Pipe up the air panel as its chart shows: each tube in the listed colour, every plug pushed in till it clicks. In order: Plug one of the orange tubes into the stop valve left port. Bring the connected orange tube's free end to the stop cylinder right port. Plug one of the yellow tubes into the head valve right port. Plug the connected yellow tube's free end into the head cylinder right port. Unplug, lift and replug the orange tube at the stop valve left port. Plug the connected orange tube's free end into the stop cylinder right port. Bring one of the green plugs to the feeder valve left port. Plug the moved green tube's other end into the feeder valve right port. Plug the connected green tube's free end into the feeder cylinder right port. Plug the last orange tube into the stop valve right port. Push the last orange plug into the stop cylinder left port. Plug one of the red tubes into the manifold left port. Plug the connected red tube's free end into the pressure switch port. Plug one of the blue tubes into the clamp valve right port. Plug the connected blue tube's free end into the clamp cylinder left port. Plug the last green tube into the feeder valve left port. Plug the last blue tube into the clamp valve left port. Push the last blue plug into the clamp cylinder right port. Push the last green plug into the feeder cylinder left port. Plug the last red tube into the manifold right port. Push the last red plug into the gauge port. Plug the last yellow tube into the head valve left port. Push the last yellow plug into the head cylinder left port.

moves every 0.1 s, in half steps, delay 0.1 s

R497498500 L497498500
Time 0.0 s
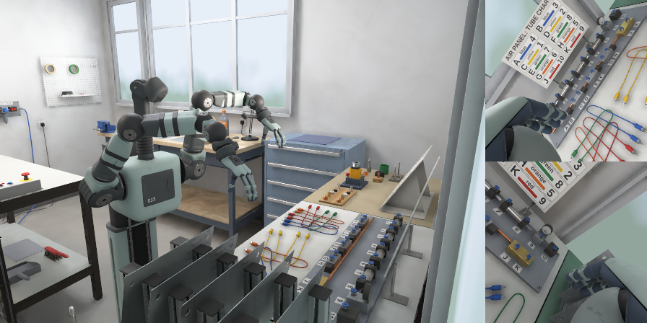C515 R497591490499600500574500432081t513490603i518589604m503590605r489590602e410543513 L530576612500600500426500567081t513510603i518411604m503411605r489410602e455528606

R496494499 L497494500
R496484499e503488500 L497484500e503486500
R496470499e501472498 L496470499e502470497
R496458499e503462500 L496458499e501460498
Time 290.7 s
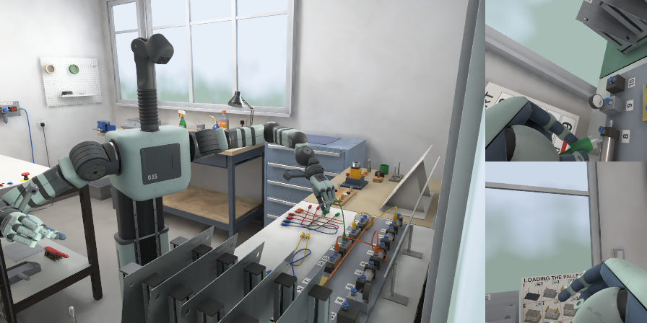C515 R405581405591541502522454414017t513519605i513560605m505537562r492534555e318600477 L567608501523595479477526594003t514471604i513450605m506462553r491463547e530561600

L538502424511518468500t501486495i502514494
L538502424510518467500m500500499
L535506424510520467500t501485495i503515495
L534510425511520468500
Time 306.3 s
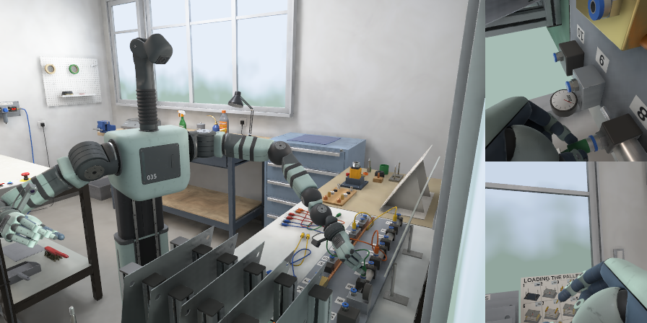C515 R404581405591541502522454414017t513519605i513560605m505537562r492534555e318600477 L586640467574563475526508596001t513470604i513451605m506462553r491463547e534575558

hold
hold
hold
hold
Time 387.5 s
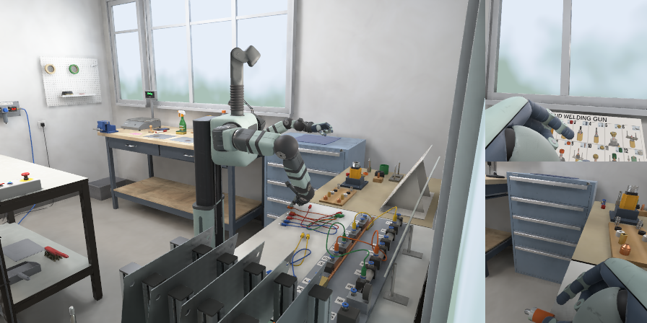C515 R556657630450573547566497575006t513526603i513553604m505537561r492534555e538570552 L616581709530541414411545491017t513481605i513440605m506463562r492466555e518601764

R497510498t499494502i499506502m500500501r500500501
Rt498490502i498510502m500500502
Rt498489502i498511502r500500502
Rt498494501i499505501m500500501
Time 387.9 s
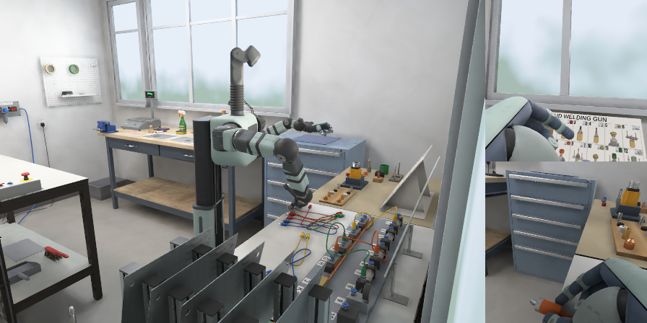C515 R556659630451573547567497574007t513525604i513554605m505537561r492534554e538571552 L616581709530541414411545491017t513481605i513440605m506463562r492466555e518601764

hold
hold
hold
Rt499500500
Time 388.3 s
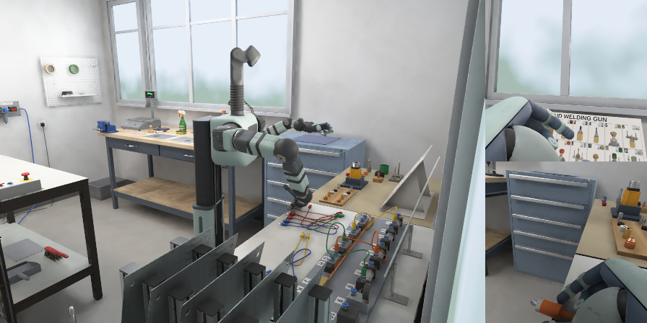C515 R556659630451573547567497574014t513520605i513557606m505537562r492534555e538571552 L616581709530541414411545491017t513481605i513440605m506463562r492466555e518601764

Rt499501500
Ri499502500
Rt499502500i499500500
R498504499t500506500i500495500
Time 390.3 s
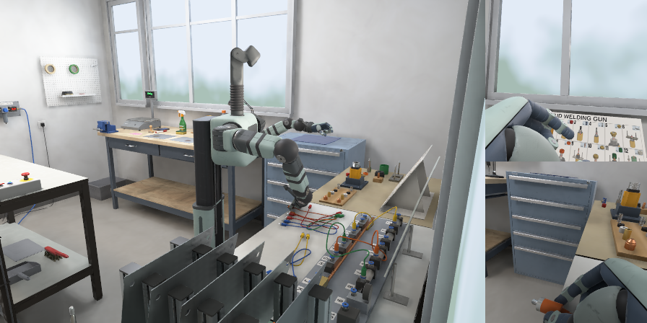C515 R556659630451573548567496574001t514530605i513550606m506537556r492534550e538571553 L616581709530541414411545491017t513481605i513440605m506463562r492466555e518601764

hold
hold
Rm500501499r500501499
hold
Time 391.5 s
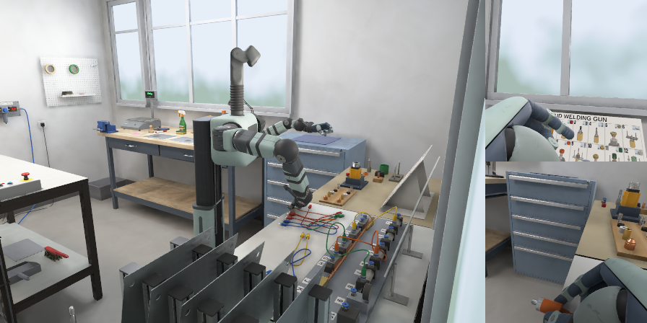C515 R556659630451573548567496574002t514530604i514550606m506538553r492536547e538571553 L616581709530541414411545491017t513481605i513440605m506463562r492466555e518601764

hold
hold
hold
hold
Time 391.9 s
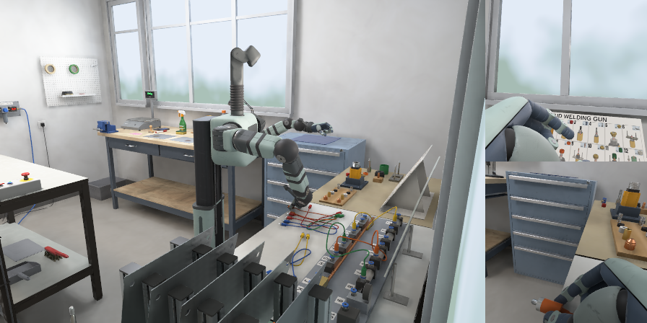C515 R556659630451573548567496574002t514530604i514550606m506538553r492536547e538571553 L616581709530541414411545491017t513481605i513440605m506463562r492466555e518601764

hold
hold
hold
hold
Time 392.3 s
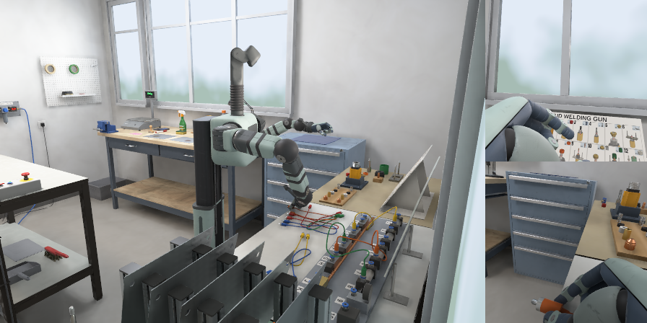C515 R556659630451573548567496574002t514530604i514550606m506538553r492536547e538571553 L616581709530541414411545491017t513481605i513440605m506463562r492466555e518601764

hold
hold
hold
hold
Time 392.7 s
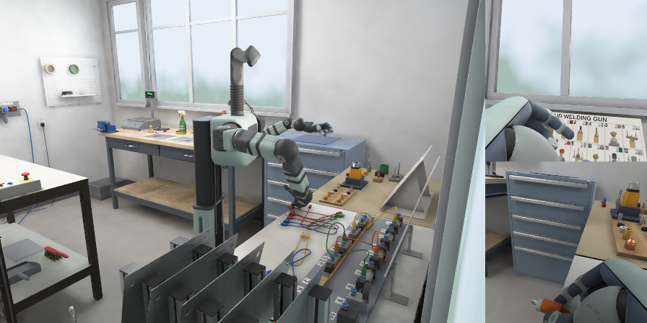C515 R556659630451573548567496574002t514530604i514550606m506538553r492536547e538571553 L616581709530541414411545491017t513481605i513440605m506463562r492466555e518601764

hold
hold
hold
hold
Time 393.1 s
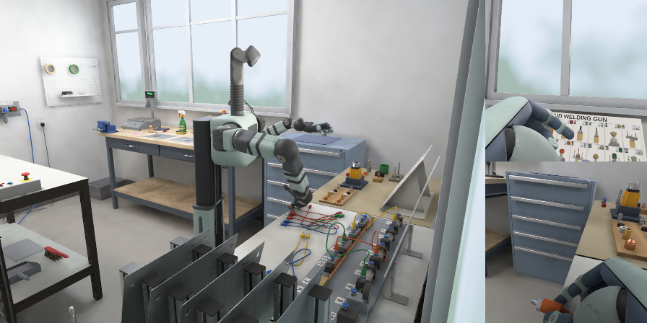C515 R556659630451573548567496574002t514530604i514550606m506538553r492536547e538571553 L616581709530541414411545491017t513481605i513440605m506463562r492466555e518601764

hold
hold
hold
hold
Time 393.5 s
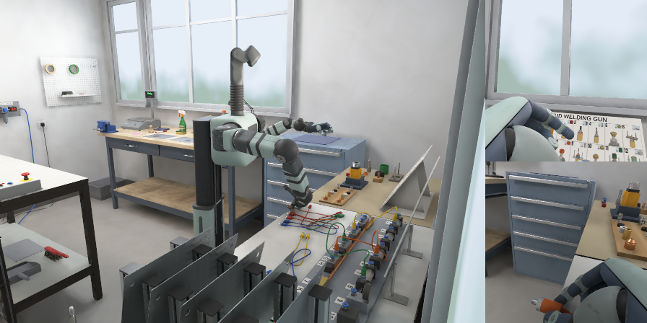C515 R556659630451573548567496574002t514530604i514550606m506538553r492536547e538571553 L616581709530541414411545491017t513481605i513440605m506463562r492466555e518601764

hold
hold
hold
hold
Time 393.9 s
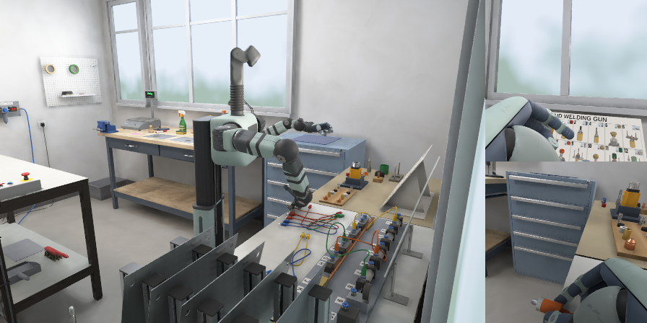C515 R556659630451573548567496574002t514530604i514550606m506538553r492536547e538571553 L616581709530541414411545491017t513481605i513440605m506463562r492466555e518601764

hold
hold
hold
R496502495t502517494r500501500
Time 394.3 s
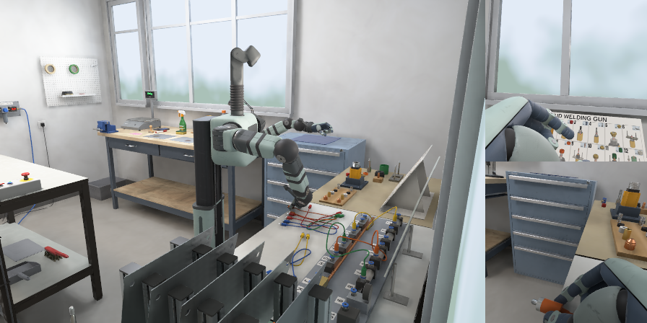C515 R556659630451573548567496574002t514530604i514550606m506538553r492536547e538571553 L616581709530541414411545491017t513481605i513440605m506463562r492466555e518601764

R496500495
R495498496497500500500
hold
Rt501515495i502484494m500500499
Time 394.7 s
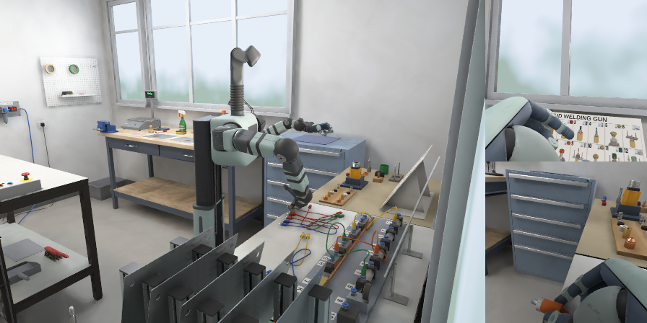C515 R556659630451573547567498574002t514529605i513550606m506538553r492536547e538571552 L616581709530541414411545491017t513481605i513440605m506463562r492466555e518601764

Rt501510497i501489497
R498498499t501509497i501491497
R502484497
R505466494
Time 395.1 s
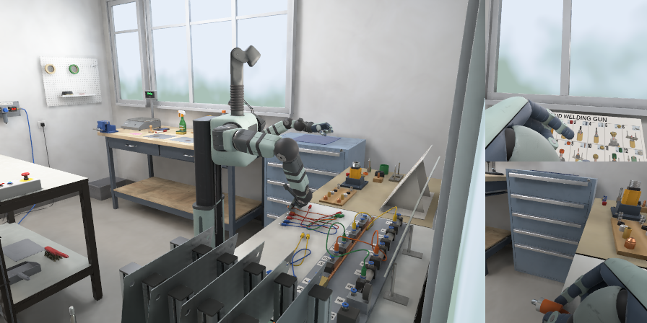C515 R556658630451573547567498574003t514529605i513550606m506538552r492536547e538570552 L616581709530541414411545491017t513481605i513440605m506463562r492466555e518601764

R511442488
R513430487
R509452492
hold
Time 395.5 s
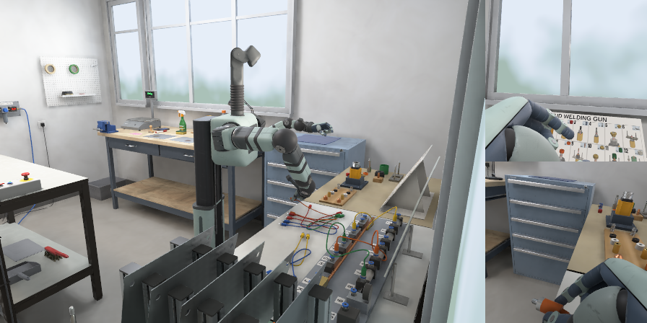C515 R559646628451574547567498574003t514529605i513550606m506538552r492536547e536561550 L616581709530541414411545491017t513481605i513440605m506463562r492466555e518601764

R498498499
hold
hold
hold
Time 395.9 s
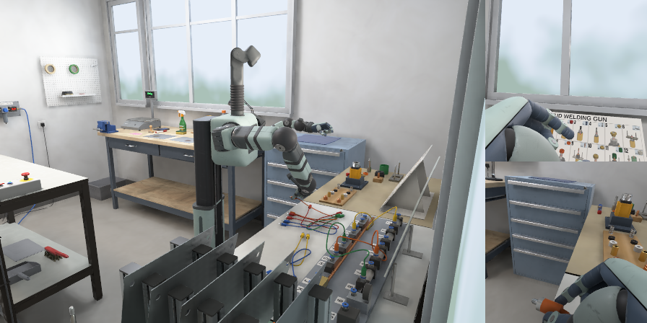C515 R559646628451573547567498574003t514529605i513550606m506538552r492536547e536560550 L616581709530541414411545491017t513481605i513440605m506463562r492466555e518601764

hold
hold
hold
hold
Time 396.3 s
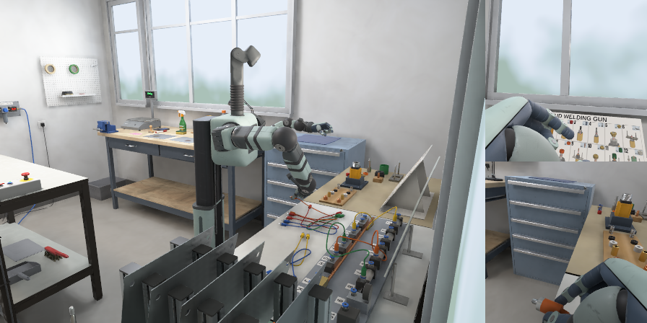C515 R559646628451573547567498574003t514529605i513550606m506538552r492536547e536560550 L616581709530541414411545491017t513481605i513440605m506463562r492466555e518601764

hold
hold
hold
hold
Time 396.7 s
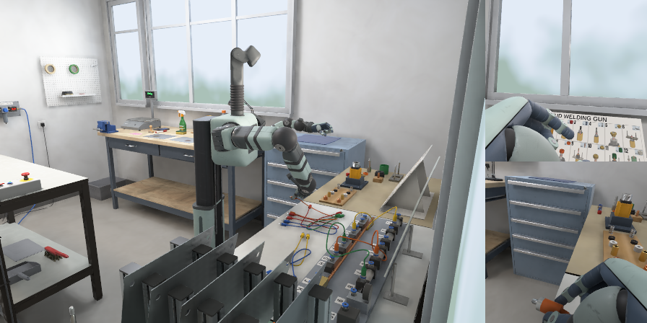C515 R559646628451573547567498574003t514529605i513550606m506538552r492536547e536560550 L616581709530541414411545491017t513481605i513440605m506463562r492466555e518601764

hold
hold
R510456490500502497500t500510497i502489496
R523412480496504495500
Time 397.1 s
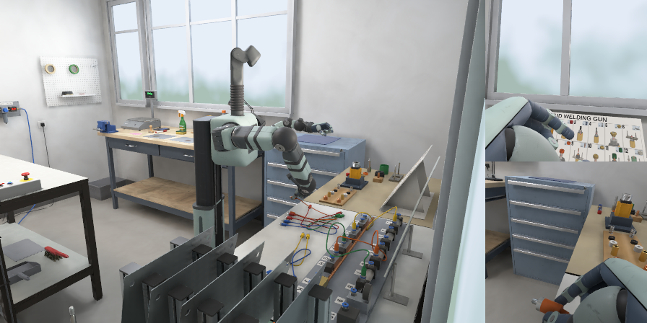C515 R559645627451573547567498574003t514529605i513550606m506538552r492536547e536560550 L616581709530541414411545491017t513481605i513440605m506463562r492466555e518601764

R529394475493504492500t500511497
R529396475493506490500t501513496i502487496e460428487
R531398476493506490500t501511497i502489497e457436487
R529406475493506490500
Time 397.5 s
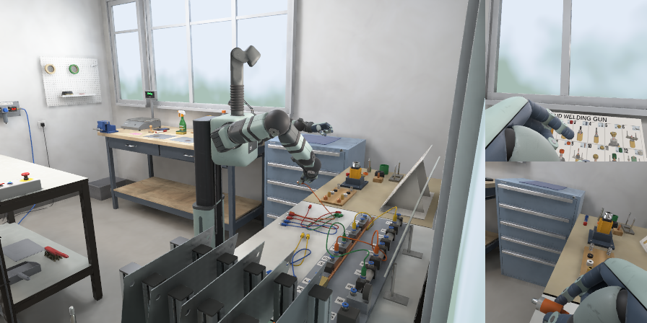C515 R567623622458579545570496571002t514529605i513550606m506538552r492536547e528544547 L616581709530541414411545491017t513481605i513440605m506463562r492466555e518601764

R518442483i502489496
R504480495
hold
R498500499500500500500
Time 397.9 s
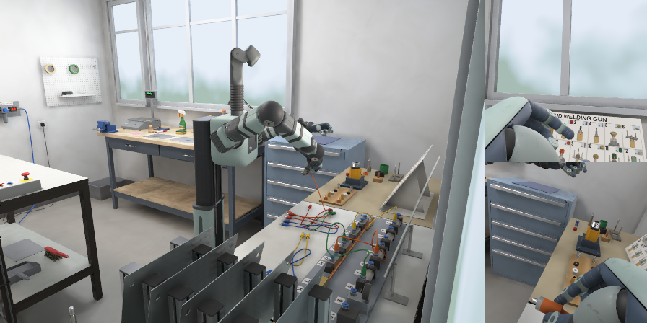C515 R570613620462581544571496570003t513529605i514550606m506538552r492536547e523536546 L616581709530541414411545491017t513481605i513440605m506463562r492466555e518601764

hold
hold
hold
R496500499
hold
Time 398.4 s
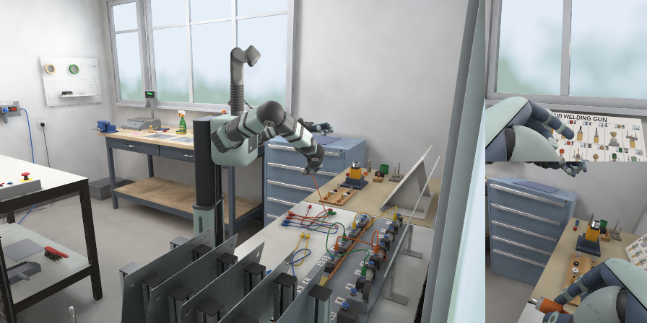C515 R570613620461581544571496570003t513529605i514550606m506538552r492536547e523536546 L616581709530541414411545491017t513481605i513440605m506463562r492466555e518601764

hold
hold
R511456488496504495500t502516495i502485495
R524412478494506491500t502517494i502484494
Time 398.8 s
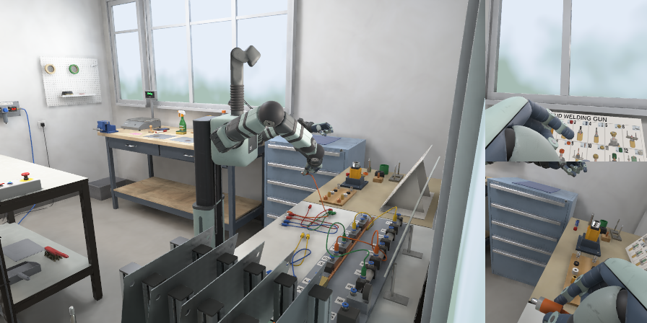C515 R570612619462581544572496570003t513529605i514550606m506538552r492536547e523536546 L616581709530541414411545491017t513481605i513440605m506463562r492466555e518601764

R524394478493506490500
R520394480493506490500
R519392482493508490500
R517390485493508490500t503518493i504482492
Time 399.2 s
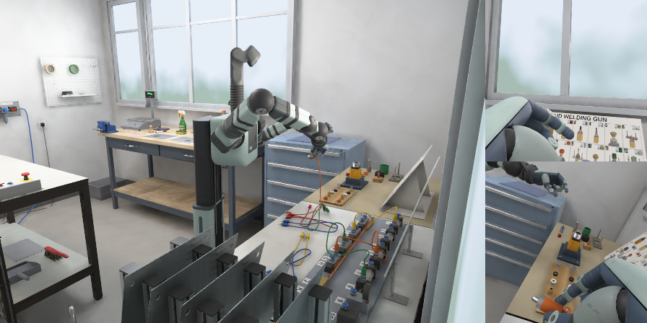C515 R577587614472587541575494566002t514529605i513550606m506538552r492536547e512523548 L616581709530541414411545491017t513481605i513440605m506463562r492466555e518601764

R511390488492506491500t503521491i504479490
R506392492492506491500t503524489i503476488
R502390494493506490500t505527487i500473486
R500390497493506490500t506530485i504471484
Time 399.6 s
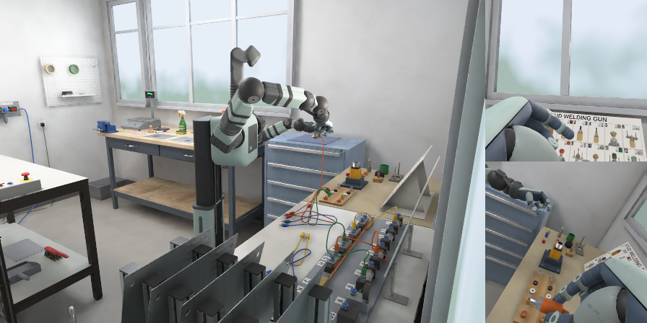C515 R580566612479590537578492562002t513529605i514549605m506538552r492536547e505516551 L616581709530541414411545491017t513481605i513440605m506463562r492466555e518601764

R496390499491506488500t506533482i506469482
R496390499491506488500
R493392500493506490500t503532483
R490400497494506491500
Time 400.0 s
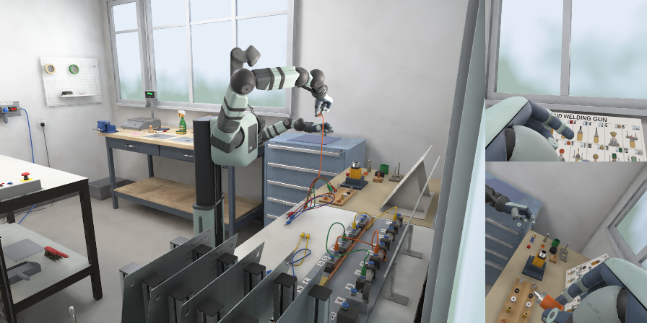C515 R581542612489594532580489559001t517530604i513550605m506538552r492536547e498509557 L616581709530541414411545491017t513481605i513440605m506463562r492466555e518601764

R477424487493508492500
R467450480492506494500
R474474485494504498500
R488492493t500531483
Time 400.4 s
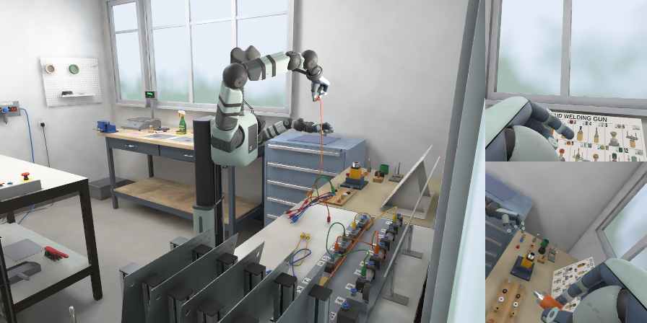C515 R576528610495596528582488556001t517530604i513549605m506538552r492536547e491504561 L616581709530541414411545491017t513481605i513440605m506463562r492466555e518601764

R497500498500500500500
hold
R498500499
hold
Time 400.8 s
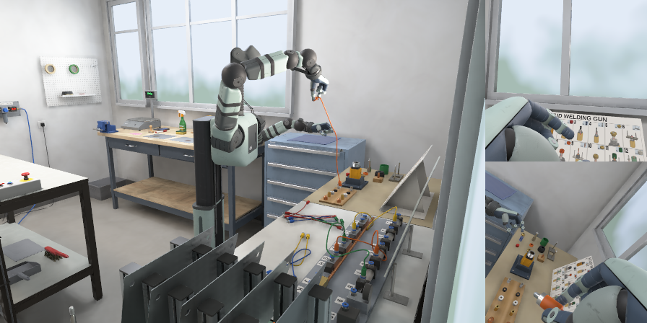C515 R576528609495596527582489556001t517530604i513550605m506538552r492536547e490504561 L616581709530541414411545491017t513481605i513440605m506463562r492466555e518601764

hold
hold
hold
hold
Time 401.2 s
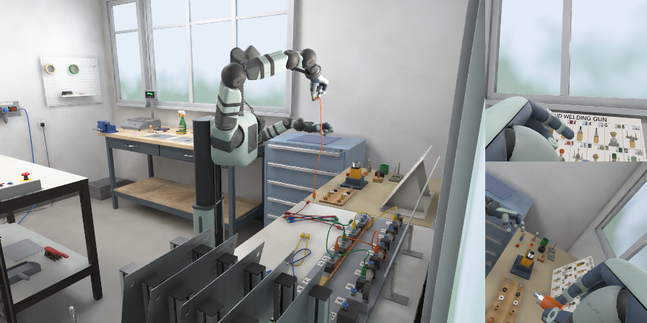C515 R576528609495596527582489556001t517530604i513550605m506538552r492536547e490504561 L616581709530541414411545491017t513481605i513440605m506463562r492466555e518601764

Rt499531483i507468481
hold
hold
hold
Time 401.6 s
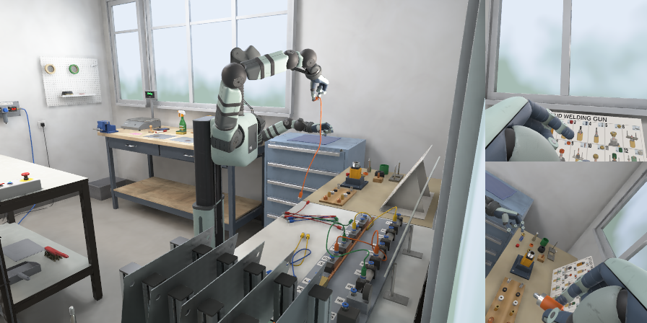C515 R576528609495596527582489556001t516530604i513550605m506538552r492536547e490504561 L616581709530541414411545491017t513481605i513440605m506463562r492466555e518601764

hold
hold
hold
hold
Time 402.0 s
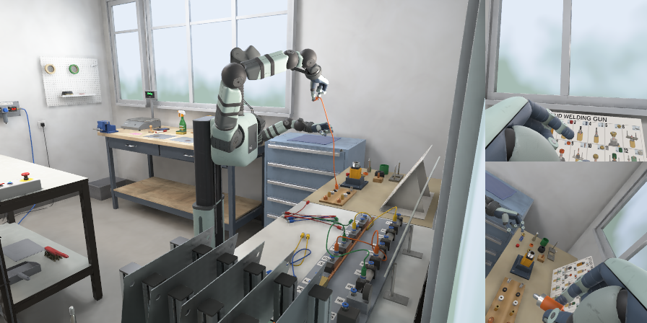C515 R576528609495596527582489556001t515530604i513550605m506538552r492536547e490504561 L616581709530541414411545491017t513481605i513440605m506463562r492466555e518601764

hold
hold
hold
hold
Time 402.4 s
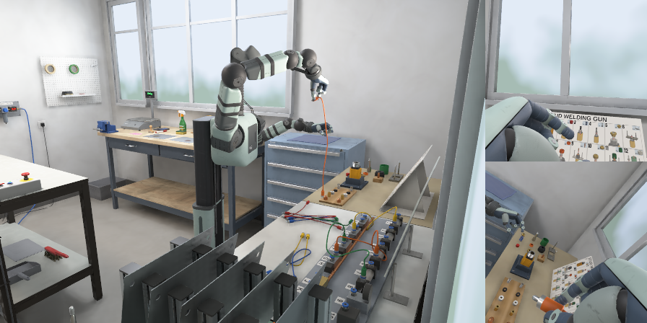C515 R576528609495596527582489556001t514530604i513550605m506538552r492536547e490504561 L616581709530541414411545491017t513481605i513440605m506463562r492466555e518601764

hold
hold
hold
hold
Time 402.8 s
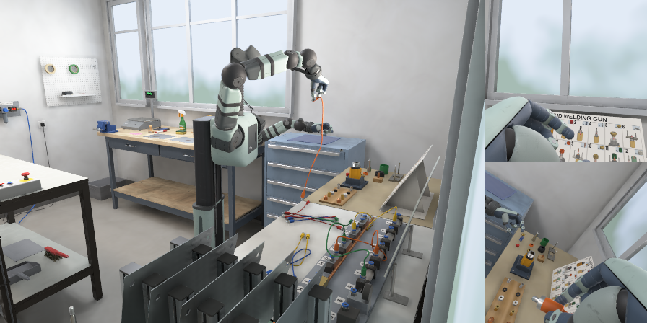C515 R576528609495596527582489556001t513530604i513550605m506538552r492536547e490504561 L616581709530541414411545491017t513481605i513440605m506463562r492466555e518601764

hold
hold
hold
hold
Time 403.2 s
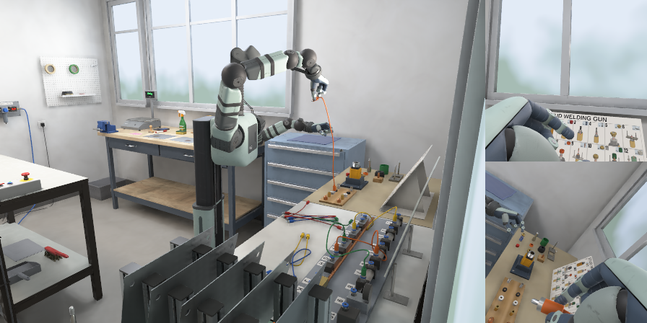C515 R576528609495596527582489556001t511530604i513550605m506538552r492536547e490504561 L616581709530541414411545491017t513481605i513440605m506463562r492466555e518601764

hold
hold
Rt509531484
hold
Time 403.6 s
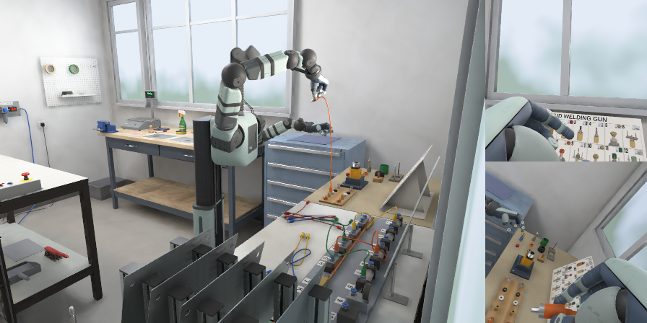C515 R576528609495596527582489556000t505531603i514549605m506538552r492536547e490504561 L616581709530541414411545491017t513481605i513440605m506463562r492466555e518601764

Rt514530484
hold
hold
Rt514531484i506469482
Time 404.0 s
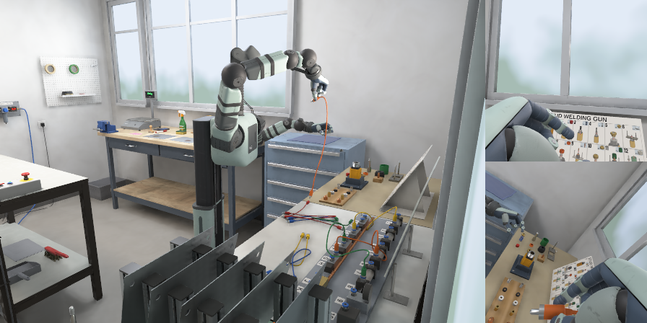C515 R576528609495596527582489556000t506531603i514549605m506538552r492536547e490504561 L616581709530541414411545491017t513481605i513440605m506463562r492466555e518601764

hold
Rt515531483
hold
hold
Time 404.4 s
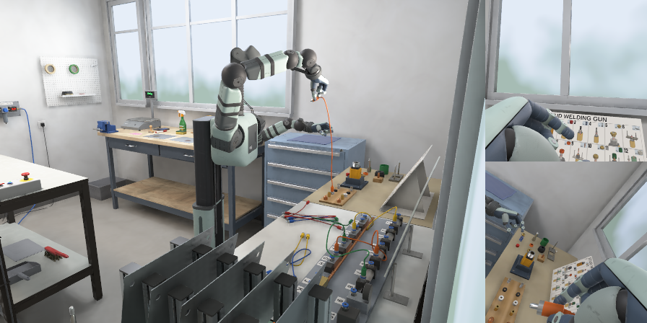C515 R576528609495596527582489556001t511530604i514549605m506538552r492536547e490504561 L616581709530541414411545491017t513481605i513440605m506463562r492466555e518601764

hold
Rt501531483i507470482
Rt496528486i507471483
Rt491523489i506473485
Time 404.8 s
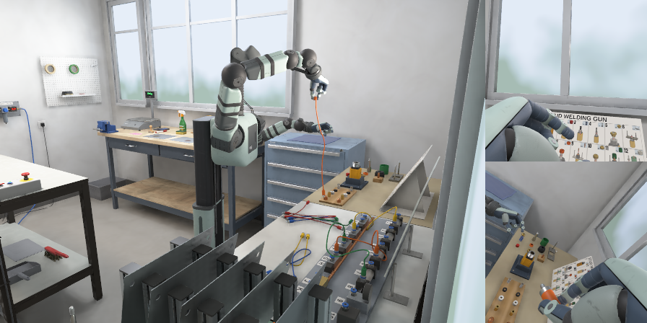C515 R576528609495596527582489556000t526534603i513549605m506538552r492536547e490504561 L616581709530541414411545491017t513481605i513440605m506463562r492466555e518601764

Rt489521491i505474486
Rt488520491i505475487
Rt488520491
Ri505476488
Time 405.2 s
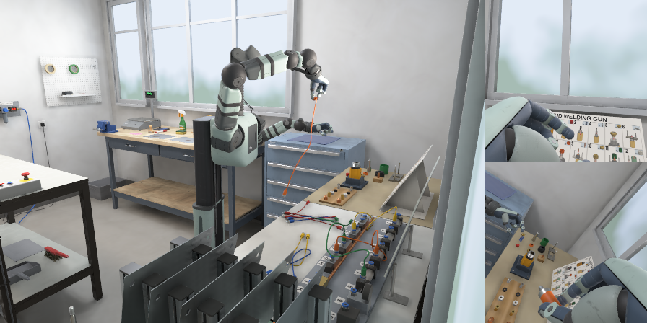C515 R576528609495596527582489556000t522531604i513549605m506538552r492536547e490504561 L616581709530541414411545491017t513481605i513440605m506463562r492466555e518601764

hold
Rt496523490
hold
Rt503523491i505477489
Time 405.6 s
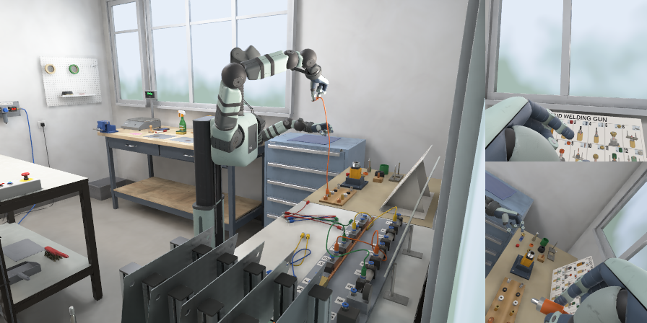C515 R576528609495596527582489556002t511529604i513549605m506538552r492536547e490504561 L616581709530541414411545491017t513481605i513440605m506463562r492466555e518601764

hold
hold
Rt506524490
hold
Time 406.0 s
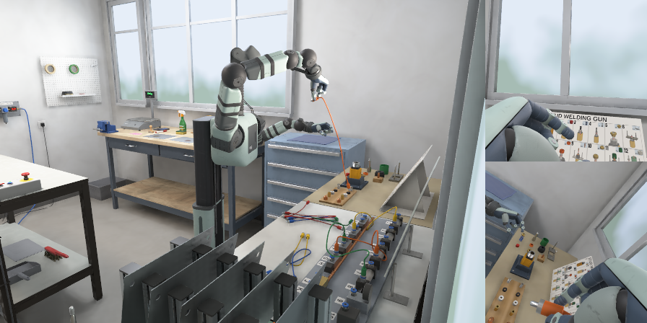C515 R576528609495596527582489556002t511529605i513549605m506538552r492536547e490504561 L616581709530541414411545491017t513481605i513440605m506463562r492466555e518601764

hold
Rt505523490i504478489
hold
hold
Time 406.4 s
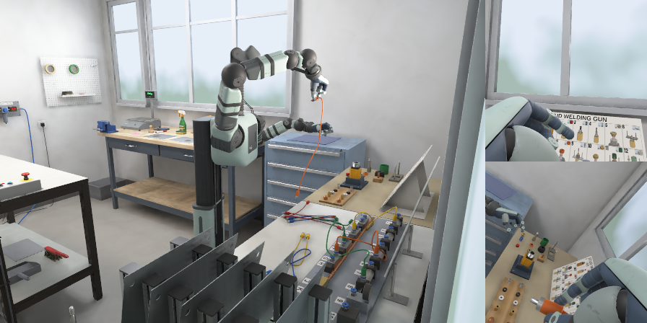C515 R576528609495596527582489556002t513529605i514549605m506538552r492536547e490504561 L616581709530541414411545491017t513481605i513440605m506463562r492466555e518601764

hold
hold
hold
hold
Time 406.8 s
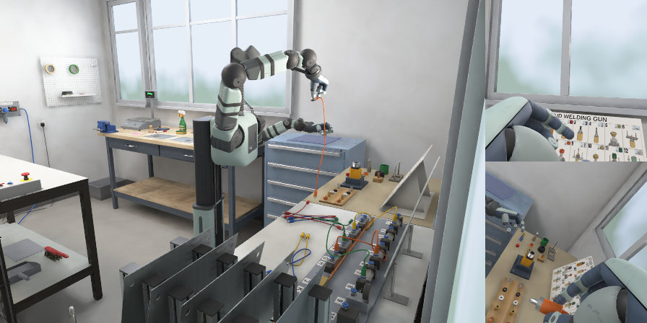C515 R576528609495596527582489556002t513529605i515549605m506538552r492536547e490504561 L616581709530541414411545491017t513481605i513440605m506463562r492466555e518601764

hold
hold
hold
R467512480493508500500t505522491i503479490e469500491
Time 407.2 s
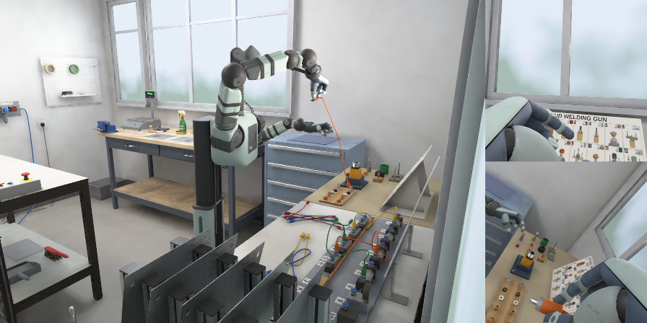C515 R576528609495596527582489556002t513529605i515549605m506538552r492536547e490504561 L616581709530541414411545491017t513481605i513440605m506463562r492466555e518601764

R438526463484514501500i503480491e446510472
R418536452478518499500t505521492i503481492e451526452
R413544449476520499500t502521492e461536445
R416548446474520501500t500520492i503482492e468538450
